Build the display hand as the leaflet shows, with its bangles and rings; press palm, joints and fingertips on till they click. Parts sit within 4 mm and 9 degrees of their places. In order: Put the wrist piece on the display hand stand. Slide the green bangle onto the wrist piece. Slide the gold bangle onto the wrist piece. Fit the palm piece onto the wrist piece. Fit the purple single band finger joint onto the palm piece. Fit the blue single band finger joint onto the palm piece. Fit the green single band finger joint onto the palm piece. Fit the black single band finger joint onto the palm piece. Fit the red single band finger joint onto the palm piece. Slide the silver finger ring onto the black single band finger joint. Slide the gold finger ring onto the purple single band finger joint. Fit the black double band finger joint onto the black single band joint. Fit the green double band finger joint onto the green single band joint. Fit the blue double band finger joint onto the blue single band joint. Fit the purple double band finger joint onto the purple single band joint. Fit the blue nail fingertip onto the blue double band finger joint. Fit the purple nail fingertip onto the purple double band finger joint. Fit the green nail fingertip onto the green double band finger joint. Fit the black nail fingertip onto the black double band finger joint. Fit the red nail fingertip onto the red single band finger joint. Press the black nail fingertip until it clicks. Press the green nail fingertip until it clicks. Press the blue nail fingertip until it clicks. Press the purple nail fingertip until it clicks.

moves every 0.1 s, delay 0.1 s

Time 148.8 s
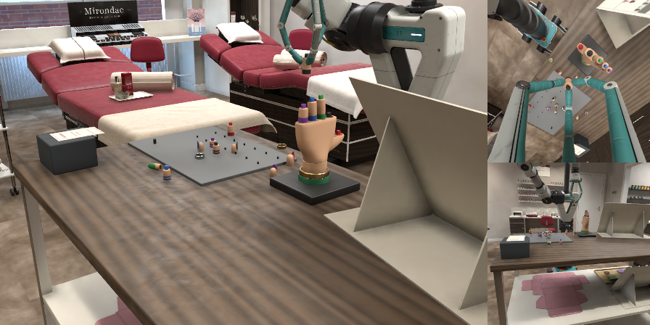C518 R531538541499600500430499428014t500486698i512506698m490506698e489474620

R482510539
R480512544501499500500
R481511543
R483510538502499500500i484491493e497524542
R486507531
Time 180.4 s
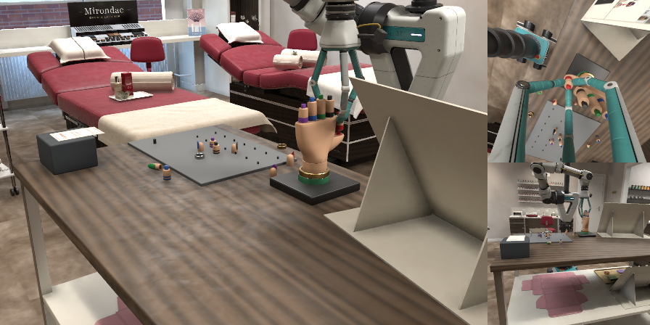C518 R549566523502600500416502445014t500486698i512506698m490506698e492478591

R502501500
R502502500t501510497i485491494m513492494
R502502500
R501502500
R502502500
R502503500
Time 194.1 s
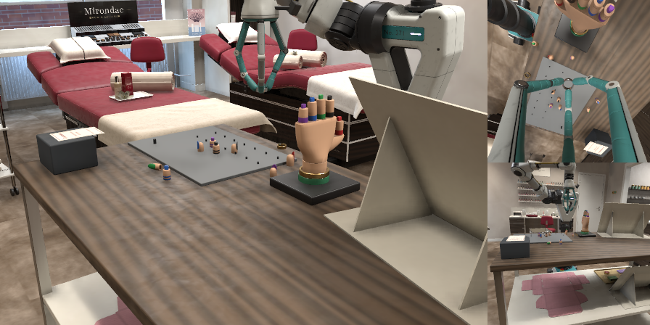C518 R512550538500600500415500447020t500482698i515508698m487507698e486480622

R546475472500495500500e512480466
R544479473500495499500
R542482475499496499500
R538485477500497499500e513486472
R534487479
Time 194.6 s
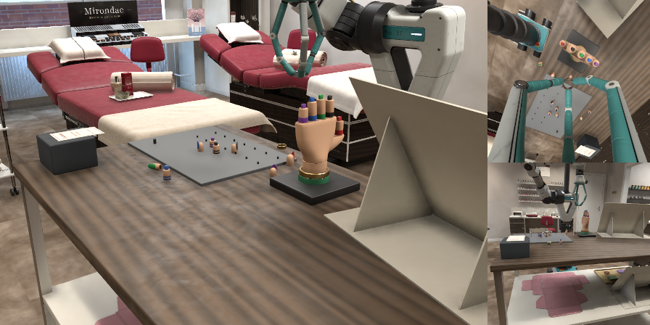C518 R531541527500600501419501442020t500482698i515508698m487507698e493471607

R532490480
R530496481499500500500
R523507485
R517516489
R509520495e498505492
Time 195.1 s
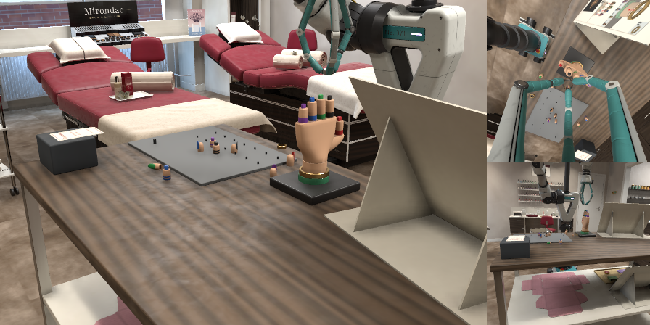C518 R542541520500600501419500442020t500482698i515508698m487507698e497468596

R505520498
R502517500
R502515500
R501511499
R501507499
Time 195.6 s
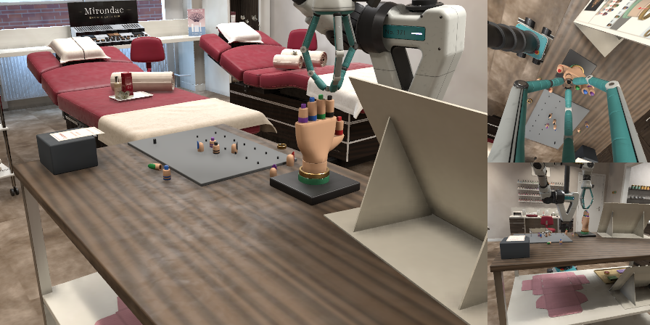C518 R543549519500600500419500442020t500482698i515508698m487507698e496470594

R502503500
R502501500
hold
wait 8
R501501500
R501502499501500501500i493495497m506497498
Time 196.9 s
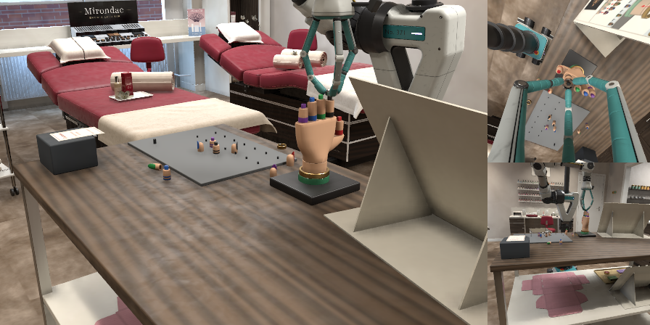C518 R543550519500600500419500442020t500482698i515508698m487507698e496471594

R500503499
R500502499
R500502500501500500500
hold
R502501500
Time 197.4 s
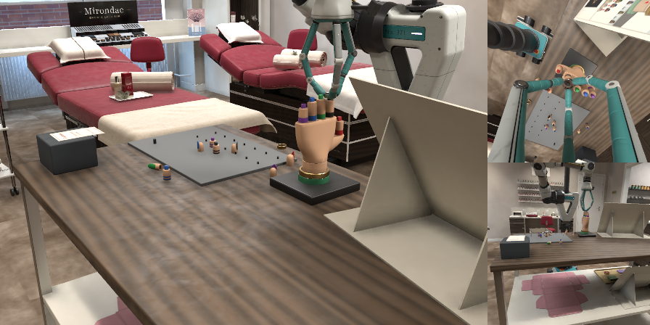C518 R542552519500600502419501441020t500482698i515507698m487507698e496472593

R502502500
R502502500t500507499i492495498m506496498
R502503500t500507498
R502504500i491494497m507495498
R502506500
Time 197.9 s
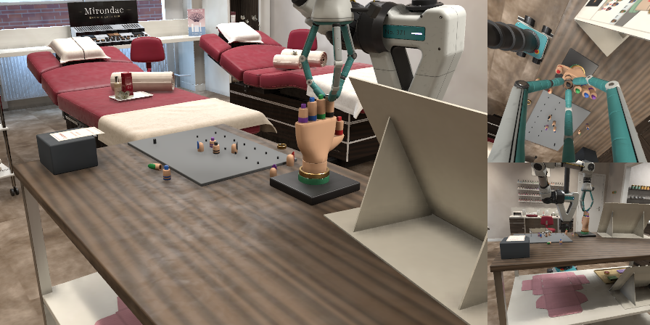C518 R542553519500600502419501442020t500482698i515508698m487507698e495472592

R501508500
R501509500
R501510500e498503500
R502509500
R502508500
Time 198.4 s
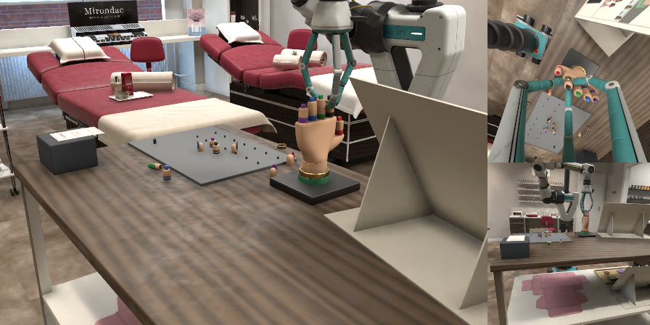C518 R542557519500600502419501442020t500482698i515508698m487507698e495473592

R502508500
R501509500
R501507500
R501505500
hold
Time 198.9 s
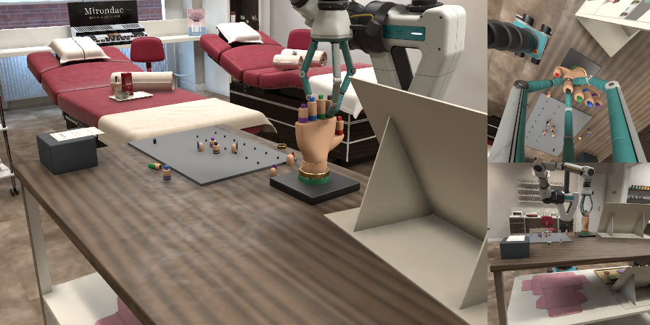C518 R542561519500600502419501441020t500482698i515508698m487507698e494475591

hold
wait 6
Rt500505499i493495498m506496498
Rt500502499i497498499m502499499
Rt500499500i501500500m499500500
Rt500499500i501501500m499501500
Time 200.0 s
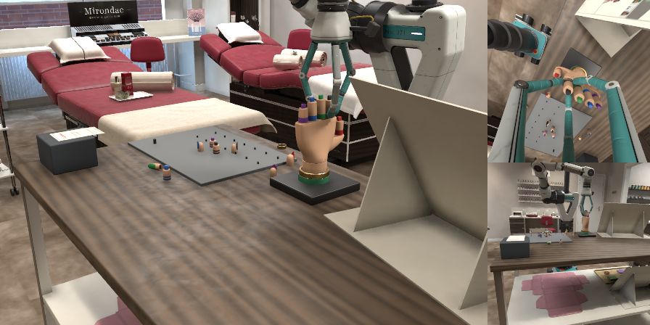C518 R542561519500600502419501441022t500481698i515508698m486507699e494475591

R502499500t500498500i502501500m499501500
Rt500499500
Rt500498500m498501500
R502499500t500497500i504502500m494504500
R503498500t500496501i504503501m494504501
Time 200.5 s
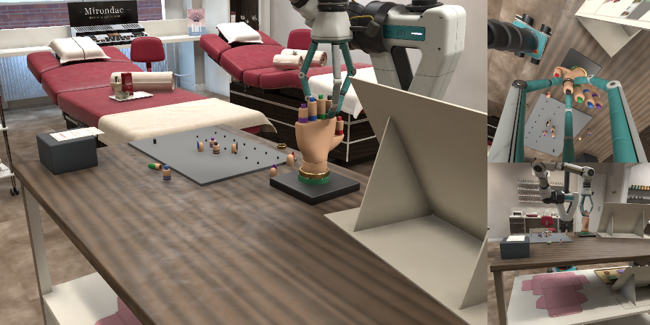C518 R542561519500600502419501442028t500478698i518510698m483509699e494475591

Rm495503501
Ri502502501
Rt500499500
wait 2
R501495500
R501490500
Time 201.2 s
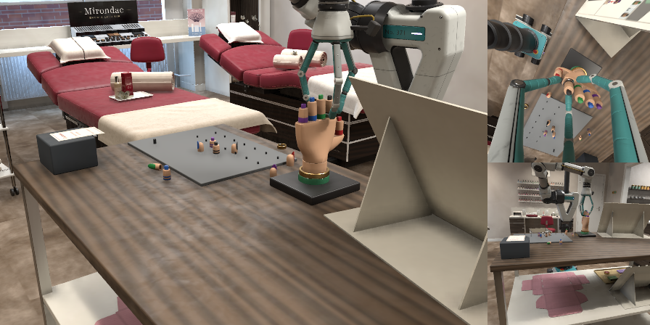C518 R543561519500600502419501441037t500475699i522512700m479512700e494475591

R501481500
R502475500e504491506
R502473499500501500500
R502474500500503500500
R501471502500507500500
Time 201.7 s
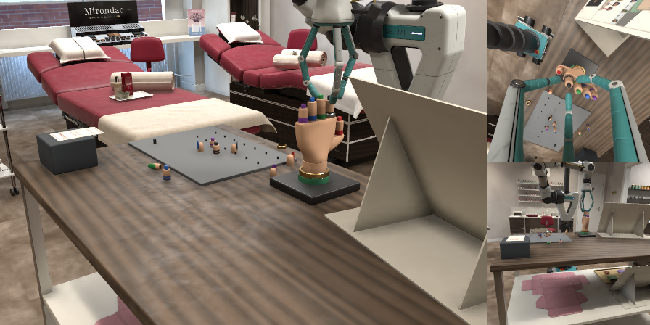C518 R543551519500600502418501443037t500475699i522512700m479512700e496471593

R500468507500510500500
R495479522500515500500e500490528
R491497538500518500500t500499500i501501500m499501500
R487516550500520500500
R486526553500521500500e486510553
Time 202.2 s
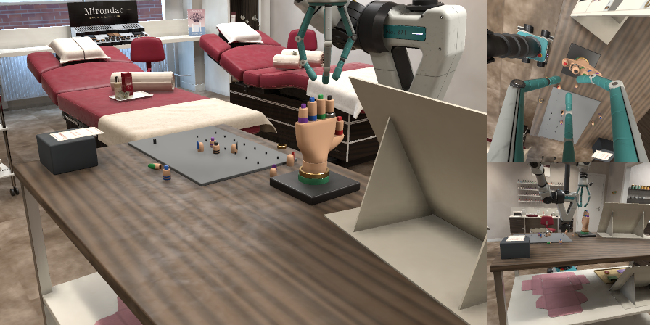C518 R539546530500600501407501463039t500474699i522513700m478513700e495468607

R486530553500521500500
R487531552500521500500i501500500m499500500
R488531551501521500500e490518553
R488530551501521500500
R487529552501521501500
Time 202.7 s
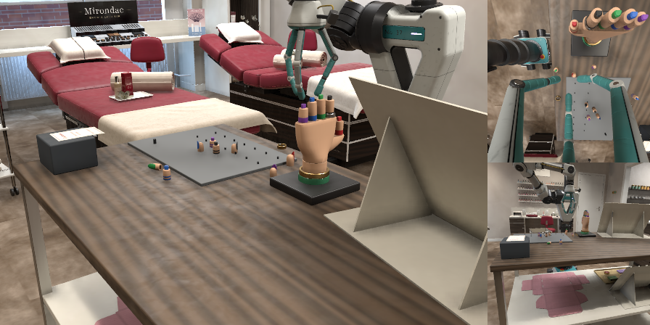C518 R532560554501600501400501495040t500474699i523513700m477513700e490475630

R486528553500520501500t500499500e497529561
R486528552500520501500
R488528549500519500500
R491529545501518500500
R492529539501517500500e504547547
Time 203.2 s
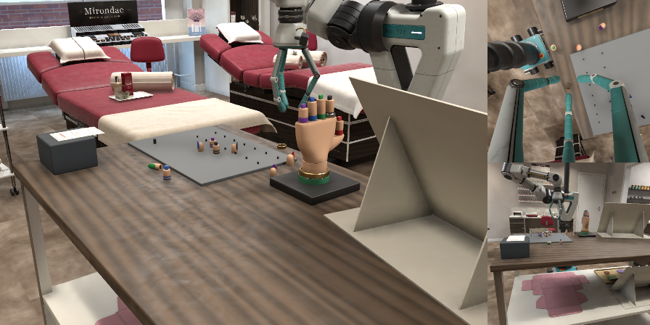C518 R526573576501600500403501525041t500473699i523513700m477513700e489490657

R494528529501514501500
R497527520501512501500
R499525512e501527517
R500524508501504501500
R500525504
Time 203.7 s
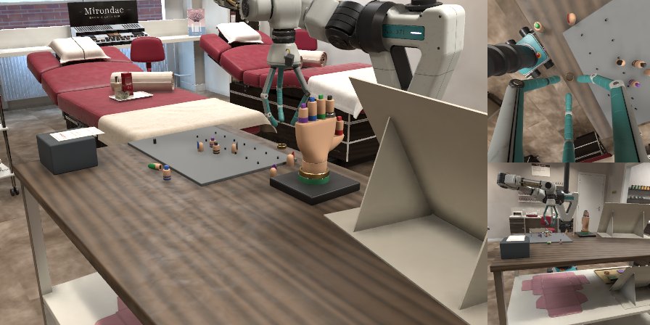C518 R523586586500600500408500540041t500473699i523513700m477513700e489503666

R501526502
R502525501500500500500
R502523500
R501519499
R501515499e499514502
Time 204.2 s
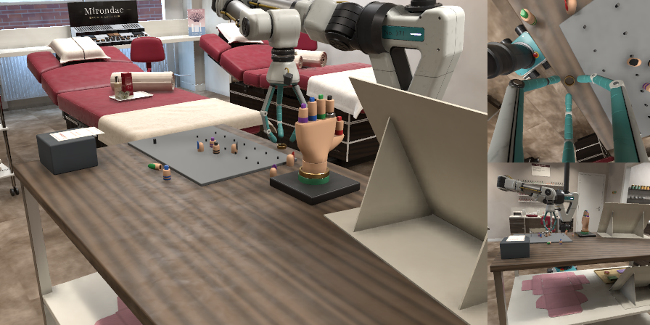C518 R523597587501600501409500541041t500473699i523513700m477513700e487508665

R501510499
R501506500e501514507
R502503500
hold
hold
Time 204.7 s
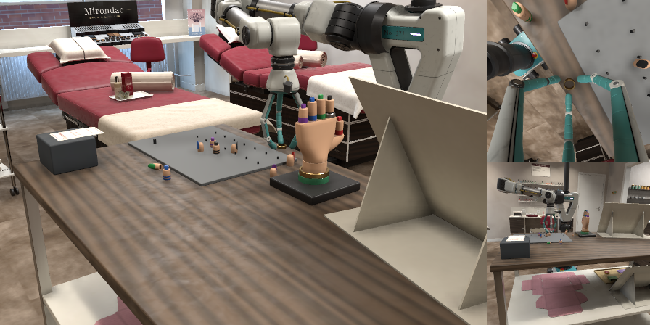C518 R523600587500600500409500541041t500473699i523513699m477513700e486511665

Rm499501500
hold
hold
Ri501501500
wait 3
Rt500502500i499499500m501499500
R501499499i498498500m503498500
R500499499t500506498i492495498m508495498
Rt500511497i486492496m514492496
R501498499t500512497i485492496m514492496
Rt500496502i505503502m494503502
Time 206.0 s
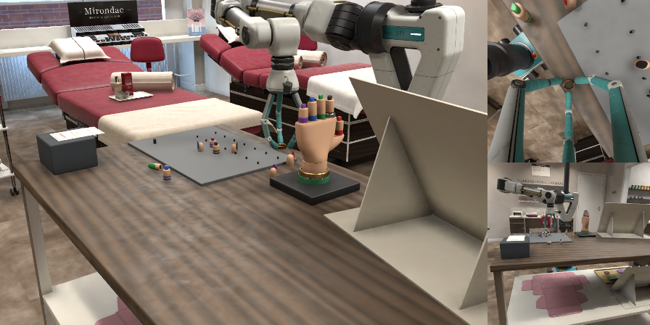C518 R523600586500600501409500541021t500481697i514508697m486508697e486511665

Rt500498501i501501501m499500501
Rt500503500i495497499m506496499
Rt500511497i486492496m514492496
Rt500497501i503502501m497502501
Rt500501500i499499500m502499500
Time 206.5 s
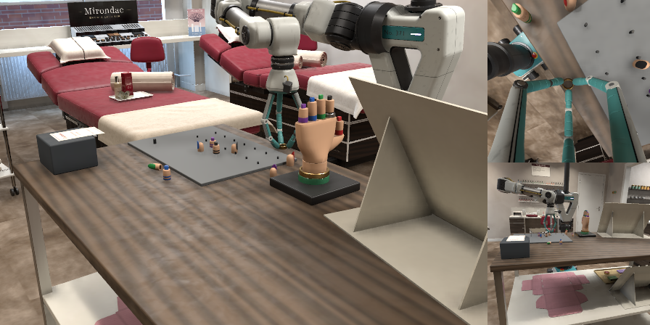C518 R523600586500600501409500541020t500481698i513508698m487507698e486511665

Rt500506499i493496498m508496498
Rt500511497i487492496m513492496
Rt500509497i489494496m511494496
Rt500509497i489494496m512493495
Ri489494496m512492495
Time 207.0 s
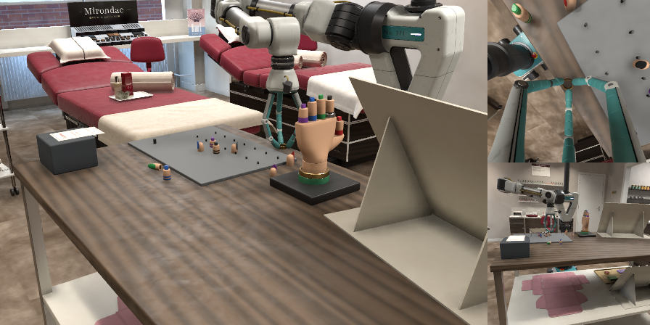C518 R523600586500600500409500541020t500482698i513507698m487508698e486511665

hold
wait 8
Rt500505499i493496498m507495498
Rt500501500i499499500m501499500
R502500500t500499500i501500500m499500500
R502501499i501501500m499501500
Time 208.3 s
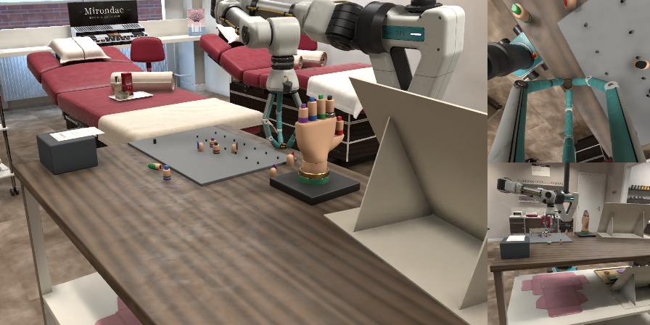C518 R523600586500600500409500541021t500481699i514508698m486508699e486511665

Rt500502500i498499500m502499500
R502501499t500500501i498499500m502499500
Rt500504499i494496498m507495498
Rt500506498i492495497m509494497
Rt500509497i489494496m512492496
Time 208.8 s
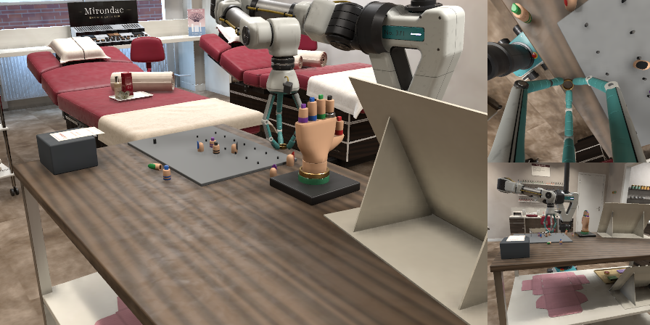C518 R523600586500600501409500541021t500481699i514508698m486508699e486511664

Rt500510497i487493496m513492495
hold
hold
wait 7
R501496500
R501491500
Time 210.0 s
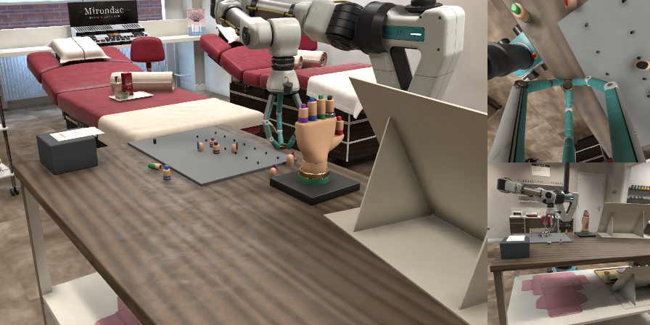C518 R523600586500600501409500541019t500482698i513507698m487508698e486511664

R501483500
R502476499
R502467497
R502459493
R502454483i488494495m513491495
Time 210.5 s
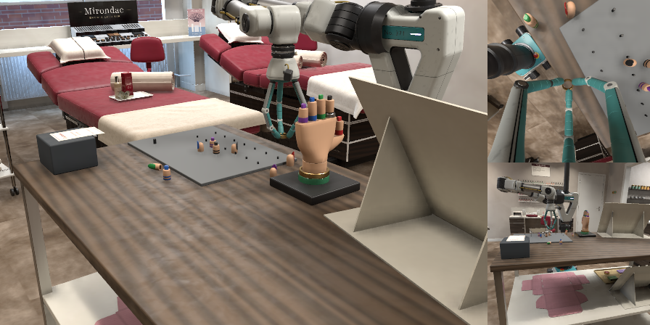C518 R523589585500600500409500541019t500482698i513507698m487508698e487508665

R502452472e495469476
R502455461
R502458454
R503461451
R503463450e498470455
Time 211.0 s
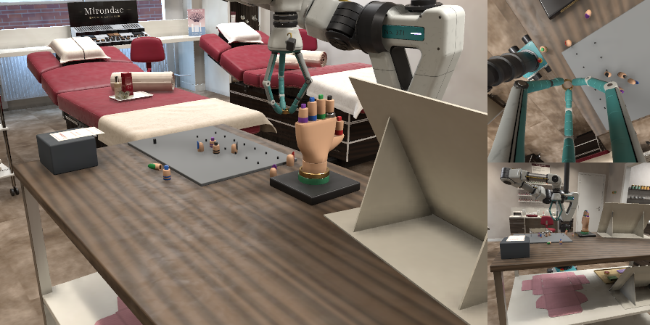C518 R523569569500600501409500541019t500482698i512507698m487508698e485492647

R504464450
R504464450
R504464449
R504465449e506478457
R505468448
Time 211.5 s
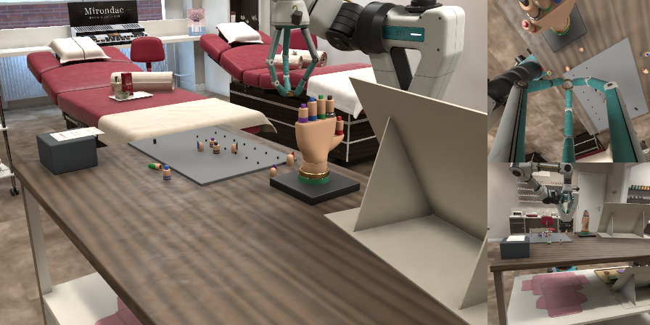C518 R525554546501600501409500541019t500482698i512507698m487508698e486480625

R505470448
R506475449e510486457
R506479451
R506482454
R505484457
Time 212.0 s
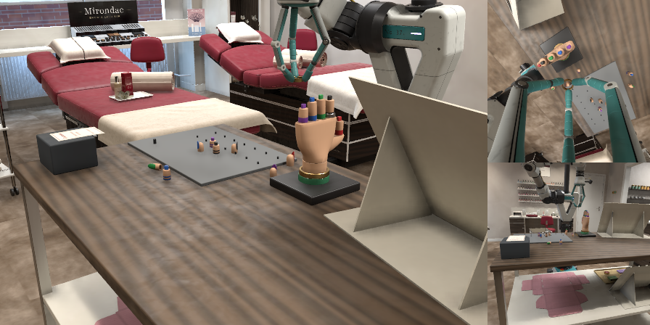C518 R527543524501600501409500541019t500482698i512507698m487508698e492472605

R503488461
R503494466e509498473
R503504474
R502513482
R501519490
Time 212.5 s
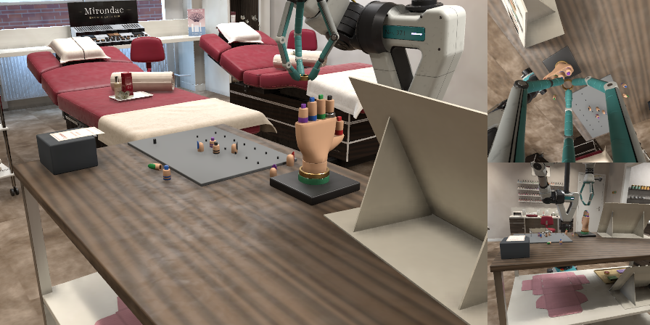C518 R528542510500600501409500541019t500482698i512507698m487508698e496472592

R500520495i489493496
R501518498
R502514500
R502510500
R502507500
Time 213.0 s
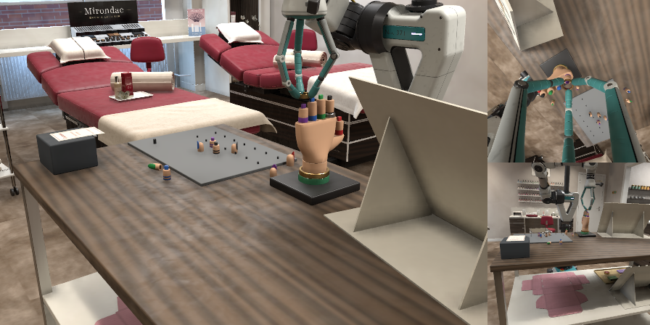C518 R528550508500600501409500541019t500482698i512507698m487508698e494475591

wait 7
R502499500
hold
hold
R502500500
R502501501
R502503501
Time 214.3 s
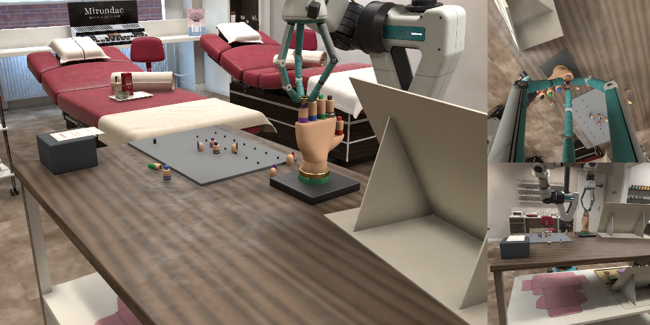C518 R528551509500600500409500541019t500482698i512507698m487508698e494476590

R502504500
R502505500
R502504500
R502503501500500501500
hold
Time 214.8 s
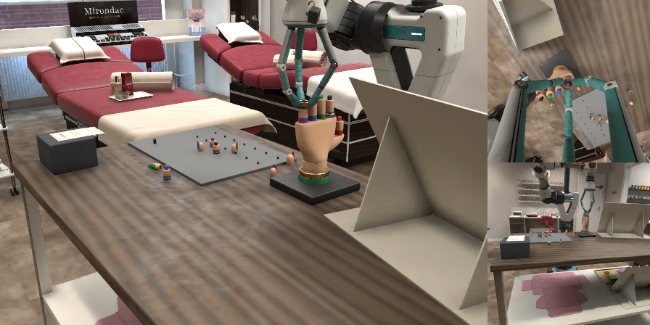C518 R528553509500600501409500541019t500482698i512507698m487508698e493477590

R502501501
R502501500
R502502500
R502503500e500500500
R502503500
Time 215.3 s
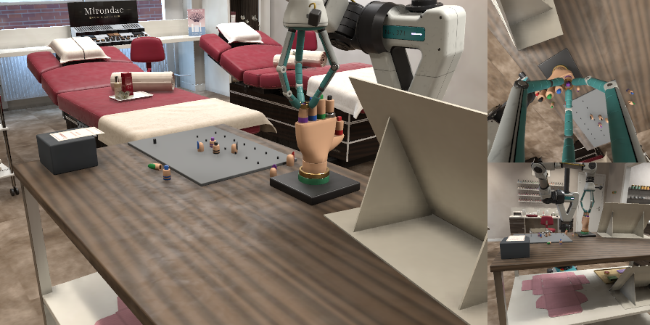C518 R528555509500600500409499541019t500482698i512507698m487508698e493477590

R501504500
R501507500
R501510500
R501511500
R501512500
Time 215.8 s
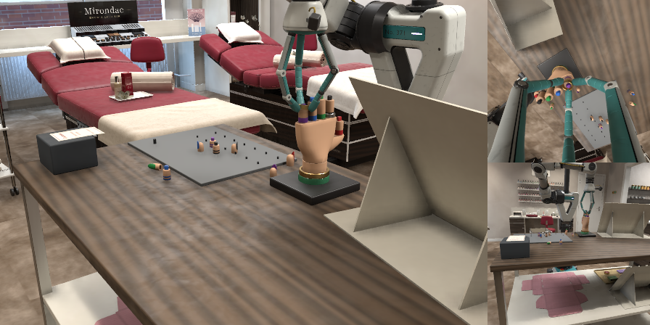C518 R528557509500600500409499541018t500482698i511506698m487508698e493477590

R501511500t499510497i491495497m512490496
R502511500
R503509500
R503507500t499510497i491492497
hold
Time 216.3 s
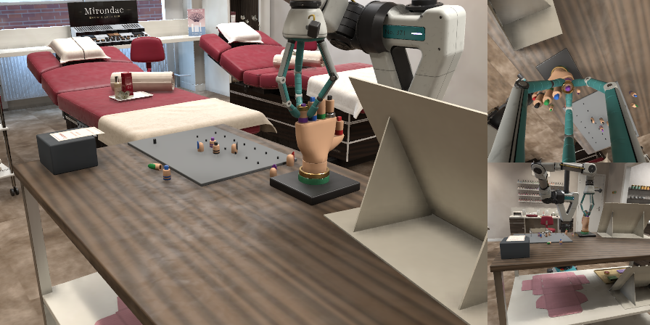C518 R528559509499600500409500541013t500485697i510507697m490506697e492478590

hold
hold
hold
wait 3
R502504500t499509498i491490497
R502503500
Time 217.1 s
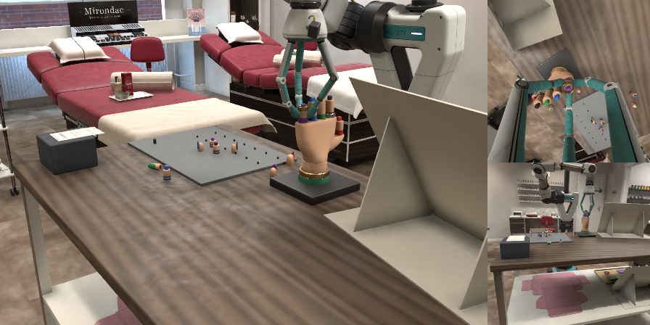C518 R528559509499600500409500541013t500485697i510507698m490507698e492478590

R502501500
R502501499t499507498i492491497m508492497
Rt499506499i495492498m506493498
Rt500504499i497495498m504495498
R503503500t500502500i499498500m502498500
